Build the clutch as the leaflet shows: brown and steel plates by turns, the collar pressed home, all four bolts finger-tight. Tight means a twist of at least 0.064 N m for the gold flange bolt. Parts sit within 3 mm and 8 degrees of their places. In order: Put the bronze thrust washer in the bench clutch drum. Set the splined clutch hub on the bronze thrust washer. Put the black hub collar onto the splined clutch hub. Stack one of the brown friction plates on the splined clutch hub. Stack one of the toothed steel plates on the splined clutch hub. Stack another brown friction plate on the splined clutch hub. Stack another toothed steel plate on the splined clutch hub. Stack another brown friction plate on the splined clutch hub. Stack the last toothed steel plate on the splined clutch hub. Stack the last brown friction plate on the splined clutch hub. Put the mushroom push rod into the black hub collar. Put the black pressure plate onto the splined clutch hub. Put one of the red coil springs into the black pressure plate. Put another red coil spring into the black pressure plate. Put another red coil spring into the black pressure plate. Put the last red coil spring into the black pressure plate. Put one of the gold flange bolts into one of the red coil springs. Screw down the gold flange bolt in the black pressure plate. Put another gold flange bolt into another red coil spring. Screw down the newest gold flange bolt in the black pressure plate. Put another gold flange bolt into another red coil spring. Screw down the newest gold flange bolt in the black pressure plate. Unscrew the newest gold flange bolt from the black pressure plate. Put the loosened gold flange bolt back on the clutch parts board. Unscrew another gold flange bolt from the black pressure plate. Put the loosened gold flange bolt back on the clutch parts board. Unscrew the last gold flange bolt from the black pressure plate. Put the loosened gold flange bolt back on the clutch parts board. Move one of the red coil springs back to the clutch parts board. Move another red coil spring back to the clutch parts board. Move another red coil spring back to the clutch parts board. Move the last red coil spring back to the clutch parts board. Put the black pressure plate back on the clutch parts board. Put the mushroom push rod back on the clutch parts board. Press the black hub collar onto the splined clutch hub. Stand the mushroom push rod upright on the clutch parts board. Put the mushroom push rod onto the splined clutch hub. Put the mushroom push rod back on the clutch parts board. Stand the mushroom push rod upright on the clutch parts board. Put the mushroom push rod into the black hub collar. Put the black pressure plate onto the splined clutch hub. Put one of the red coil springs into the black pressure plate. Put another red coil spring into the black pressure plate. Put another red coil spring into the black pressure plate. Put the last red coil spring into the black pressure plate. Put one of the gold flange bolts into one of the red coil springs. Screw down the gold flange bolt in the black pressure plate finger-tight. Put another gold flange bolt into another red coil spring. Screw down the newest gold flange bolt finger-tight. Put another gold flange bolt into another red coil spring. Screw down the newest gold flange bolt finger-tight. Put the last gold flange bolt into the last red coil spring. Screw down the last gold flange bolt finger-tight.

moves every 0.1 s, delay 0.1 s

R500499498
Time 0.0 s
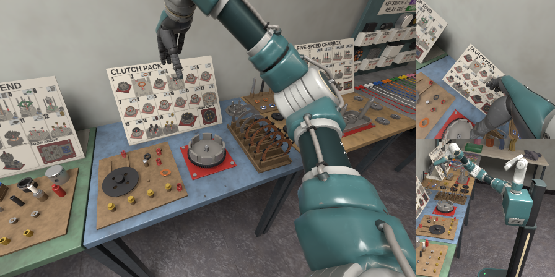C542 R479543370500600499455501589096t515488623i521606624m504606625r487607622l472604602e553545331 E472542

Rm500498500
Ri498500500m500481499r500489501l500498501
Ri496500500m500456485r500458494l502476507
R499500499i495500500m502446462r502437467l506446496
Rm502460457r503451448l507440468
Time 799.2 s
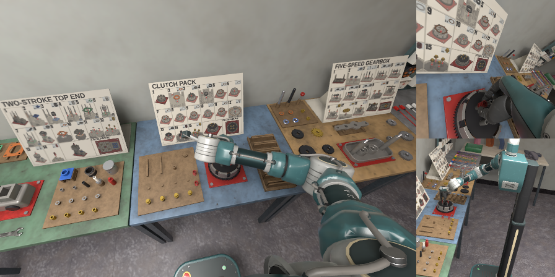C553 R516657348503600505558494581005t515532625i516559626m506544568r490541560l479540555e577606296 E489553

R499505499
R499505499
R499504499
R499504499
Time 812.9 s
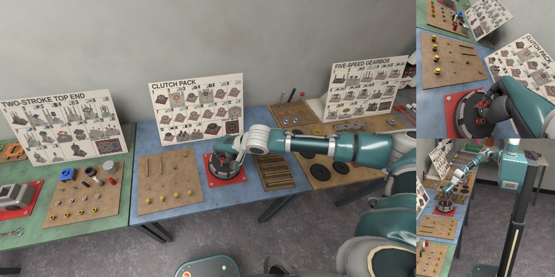C553 R517653338500600500419500559005t515532625i516560626m507544568r490541560l478540555e605574291 E489553

R500502498502500500500
R499504498504500501500
R499505498
R499505499
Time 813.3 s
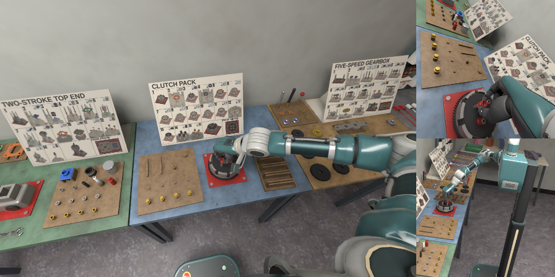C553 R517655338499600503419498559005t515532625i516560626m507544568r490541560l478540555e606575290 E489553

R499504499
R499504499
R499504498
R499505498
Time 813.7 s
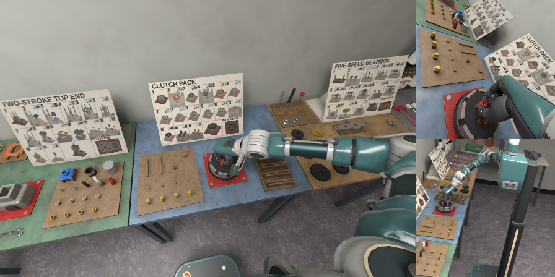C553 R517657338499600503419498559005t515532625i516560626m507544568r490541560l478540555e605576290 E489553

R499505499
R499504499
R499504499
R499504499
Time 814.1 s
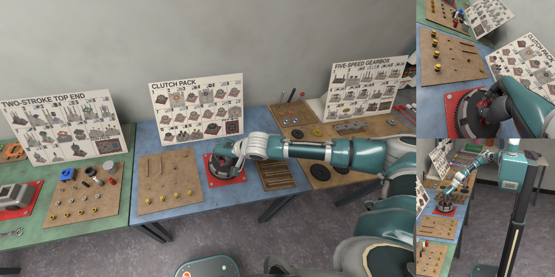C553 R517659338499600503419497559005t515532625i516560626m507544568r490541560l478540555e605577290 E489553

R499505499
R499504498
R499502498
hold
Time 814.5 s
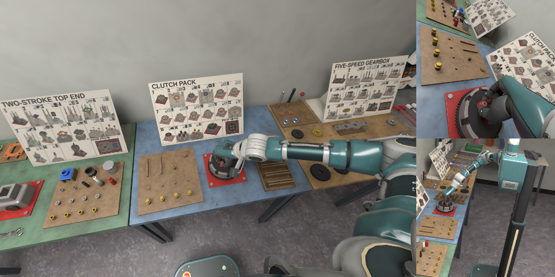C553 R517661338499600503419497559005t515532625i516560626m507544568r490541560l478540555e604578290 E489553

R500500499
hold
Rt500504499i500495499
R499499499t500501500i500498500
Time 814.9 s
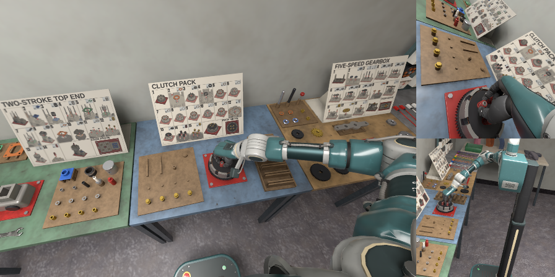C553 R517661338499600503419497559005t515532625i516560626m507544568r490541560l478540555e604578290 E489553

R499498499t500499500i500501500
R499497499t500499500
R499497499t500498500i500502500
R499494498t500498500i500503500
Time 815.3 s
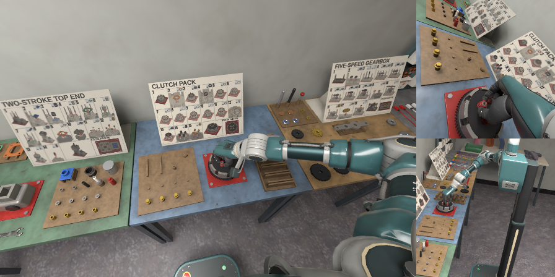C553 R517660338499600503419497559007t515531625i516561626m507544568r490541560l478540555e604578290 E489553

R497490497501499500500t500495500i499507500m500500501r500500501l500500501
R488486490500491499500t500497499i499505499m500499503r500500502l500500502e499489507
R478485481499482499500m500500505e493487514
R469491475499478499500m500499503r500500502l500500502e487491518
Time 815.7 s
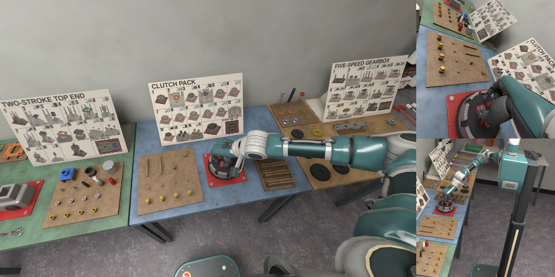C553 R512654335500600503412498548013t515527624i515567626m507543571r490541562l478540556e603574293 E489553

R465500472499477499500m499500502r500500502
R463505471499477499500i500499500m499500502r500500502l500500502
R464506471499477500500r500500502l501500501
R465506470499477500500r500500502
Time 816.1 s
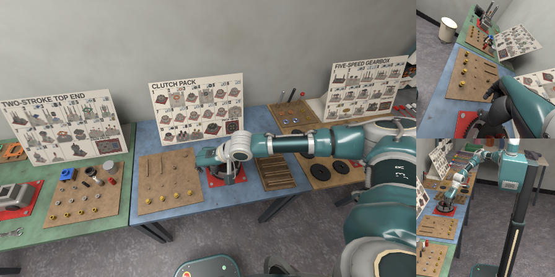C553 R497656323500600502401499515013t515527624i515567626m506543573r490541564l478540558e594575302 E489553

R466507471499478499500l501499501
R471512476499480499500
R477515482499482500500
R488511490499489500500
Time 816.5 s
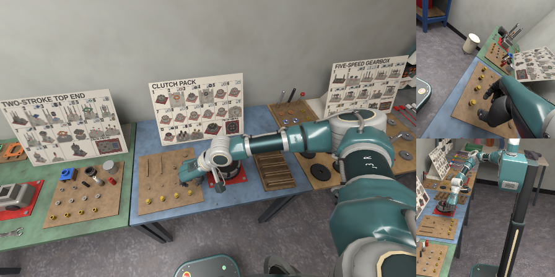C553 R486660314500600501401500488013t515527624i515567626m506543574r490541566l479539559e585577309 E489553

R496503496
hold
hold
R499512499500503500500
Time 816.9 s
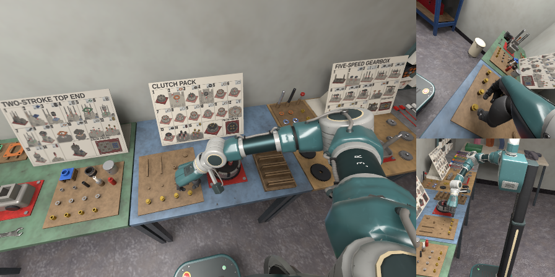C553 R484662313500600500402500481013t515527624i515567626m506543574r490541566l479539559e580578311 E489553

R499524499501505500500e496511498
R500524498501504500500
R500516499
R500508498
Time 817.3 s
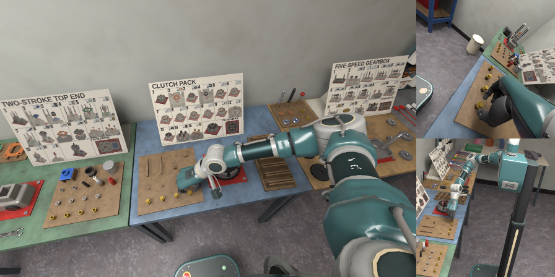C553 R485671312500600500401500486013t515527624i515567626m506543574r490541566l479539559e579583310 E489553

R499502499500500500500
R499500499
hold
Rt500501501i500497500
Rt500504501i500494500
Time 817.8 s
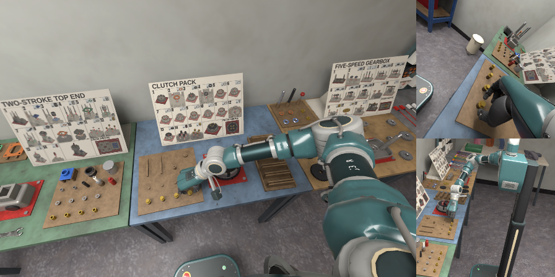C553 R485671313500600500401500486013t515527624i515567626m506543574r490541566l479539559e579583310 E489553

hold
Rt500506500i501494500
Rt500506500i501494500
Rt500506500i501494500
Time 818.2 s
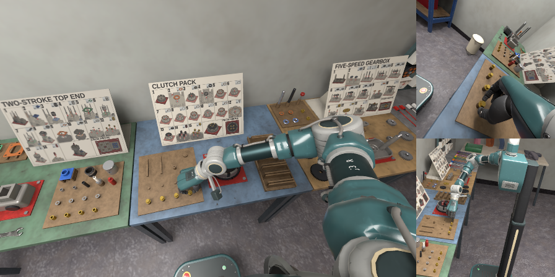C553 R485671313500600500401500486006t515531625i515560626m506543574r490541566l479539559e579583310 E489553

Rt500506500i500498500
Rt500504498i500495498
Rt501508497i501491497m500500497r500500497l500500498
Rt501507497
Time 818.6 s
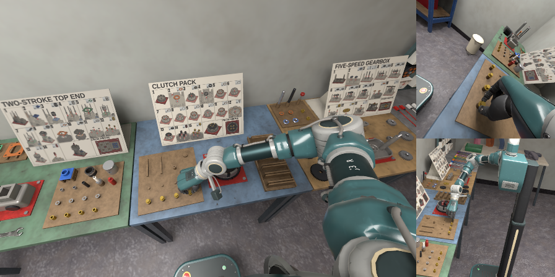C553 R485671313500600500401500486001t515535625i516558626m506543574r490541566l479539559e579583310 E489553

R499498498t501508498i502490498m500500497r500500497l501500497
R500490499m500500497r500500497
R503480501500498500500m500500497l501501498
R511471506500491499500i501491497m500500497r500500497l500500498
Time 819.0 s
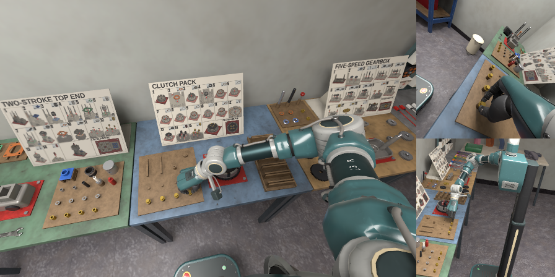C553 R485670312500600500401500486001t515535625i516557627m506544570r490540562l479539556e579582310 E489553

R520466512500484499500
R528467518500479499500m500501497r500501498l500501498
R533470521500475499500
R535474522499472500500
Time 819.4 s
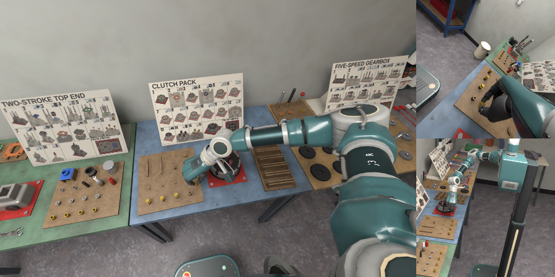C553 R495655319501600501407501462001t515534625i516557626m506544566r490541559l478541553e587572309 E489553

R535477523499471500500
R536483524499471499500
R536488524499471499500
R536494523499471499500e491495507
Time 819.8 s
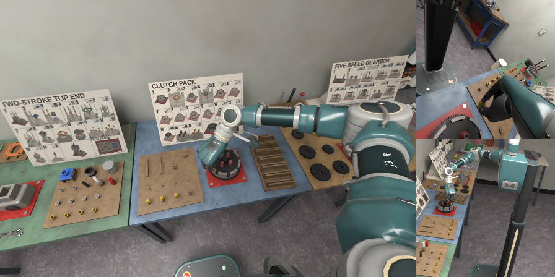C553 R511646329500600501431500427001t515534625i516557626m506545565r490541559l479541553e588569309 E489553

R535500522500473499500e489496508
R529508519500477499500e488501507
R522514514500483498500
R512511507500490498500
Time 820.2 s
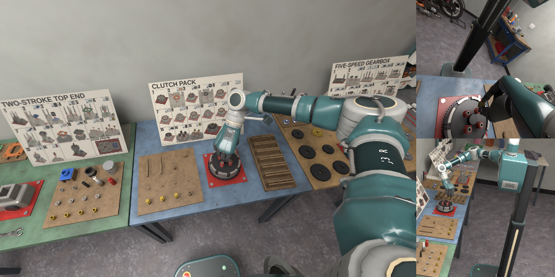C553 R523647337499600500459500409001t515534625i516557626m506545565r490541559l479541553e585569311 E489553

hold
hold
hold
R499500499
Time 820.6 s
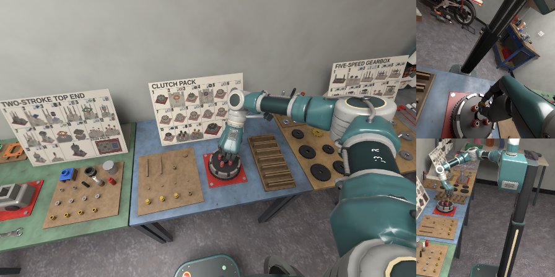C553 R527650339500600500467500406001t515534625i516557626m506545565r490541559l479541553e583570311 E489553

R499502499
R499504499
R499505499
R498505500501500500500
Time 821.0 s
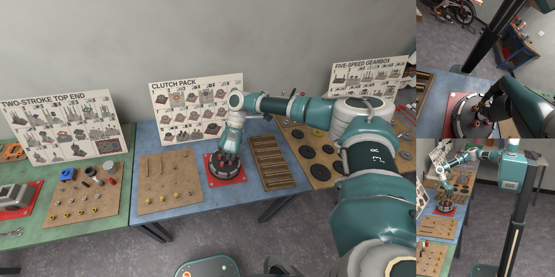C553 R526651339500600500467500406001t515534625i516557626m506545565r490541559l479541553e582571312 E489553

R498504500
R499504499
R500504498
R499505498
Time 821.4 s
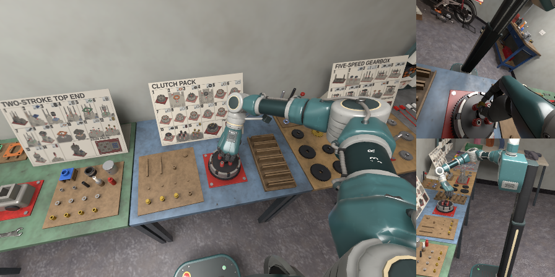C553 R526653339500600501467501406001t515534625i516557626m506545565r490541559l479541553e582572312 E489553

R499505499
R499504499
R499504499
R499499499
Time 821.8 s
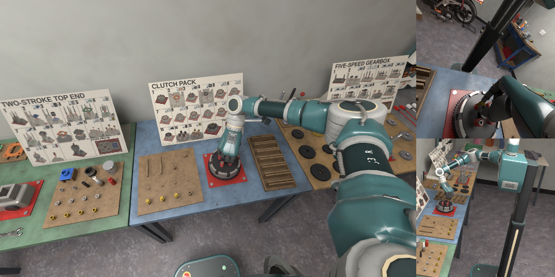C553 R526655339500600501467501406001t515534625i516557626m506545565r490541559l479541553e581573312 E489553

hold
hold
hold
hold
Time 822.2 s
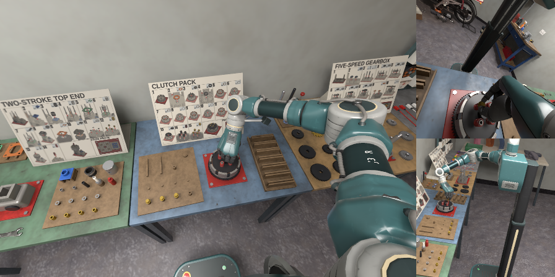C553 R526655339500600501467501406002t515534625i516556626m506545565r490541559l479541553e581573312 E489553

hold
R499499499500511500500
R499500499499524501500
R499500499500538501500
R499500499500548501500e533498478
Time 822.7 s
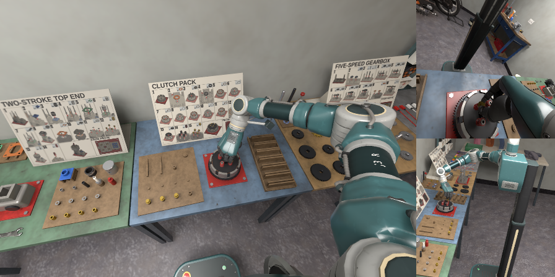C553 R526655339500600500445500416002t515534625i516556626m506545565r490541559l479541553e585573310 E489553

R499500499501552501500
R499500499501552501500
R499500500500549501500e528489477
R499500500500546500500
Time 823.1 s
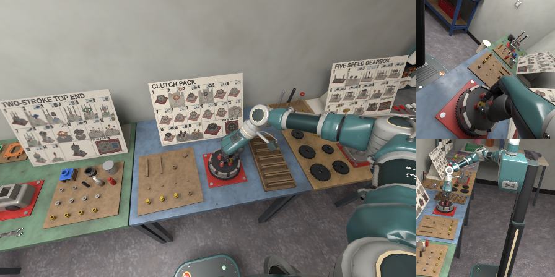C553 R526655340500600500401500486001t514534625i516556626m506545565r490541559l479541553e601570297 E489553

R499500500501539500500t503509498r500501499e515485488
R499500499501530501500
R499500499500524501500
R499500499500522500500e502492499
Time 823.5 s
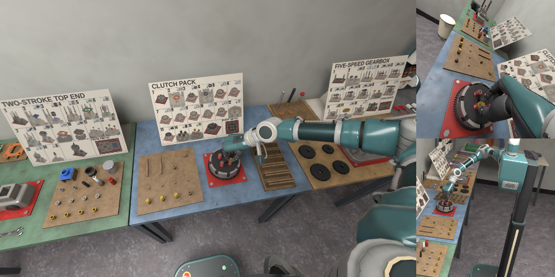C553 R526655340500600500406500533002t516534625i516556626m506545565r490542558l479541553e606565293 E489553

R499500499500522500500
R499500498500523500500
R499500498500525500500
R499500499500526500500
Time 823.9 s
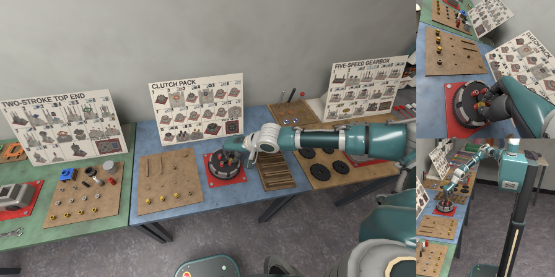C553 R526655340500600500419500559002t515534625i516556626m506545565r490542558l479541553e607565292 E489553

R499500499501526500500
R499500499501532500500e499516496
R499500499500541500500
R499499500500548500500
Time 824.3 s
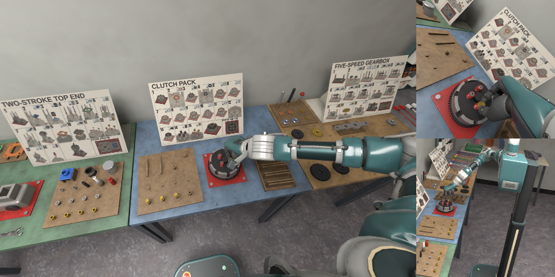C553 R526655340500600500460500592002t515534625i516557626m506545565r490542558l479541553e607574289 E489553

R499499499500552500500e478527514
R499500499500554500500
R499500499500554500500
R499500498500554499500e461528519
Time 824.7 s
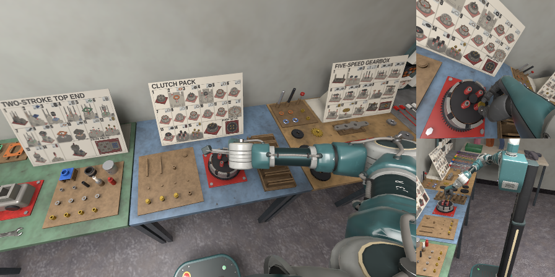C553 R526655340498600500536501593002t515534625i516556626m506545565r490542558l479541553e596586295 E489553

R499500498499554499500
R499499498499544499500
R499500497499523499500
R499500498
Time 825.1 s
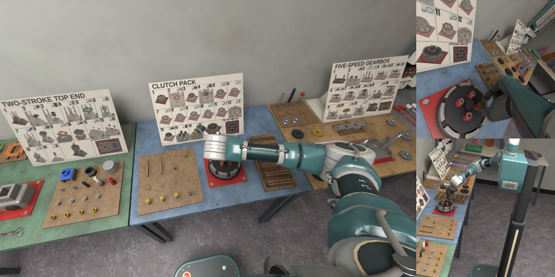C553 R527655340499600500582501557001t515534625i516557626m506545565r490542558l479541553e584595299 E489553

hold
hold
hold
hold
R498499499
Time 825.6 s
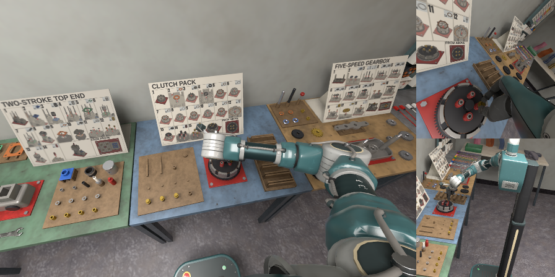C553 R526655340499600500583501556001t515535625i516557626m506545565r490542558l479541553e583596300 E489553

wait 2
R498500498500497500500t502507498i501493498
R498501498500491499500t501503499i500497499
R499500499500474499500t500499500i500500499e519485497
R499500499500457500500t500498500i500501500
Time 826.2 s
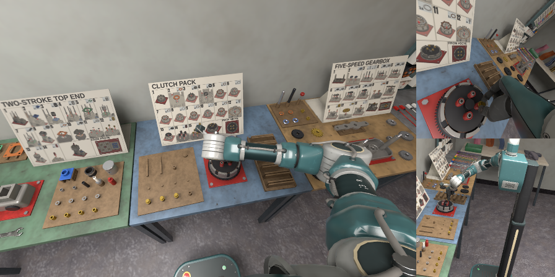C553 R526655340500600500579500561001t515535625i516558627m506545565r490542558l479541553e584595300 E489553

R499499498500448500500t500497500i500501500
R499498498500446500500t500497500i500502500e540469481
R500499498500446500500t500495500i500505499m500500501r500500501l500500501
R500499498500447500500i499506499m500498504r500500503
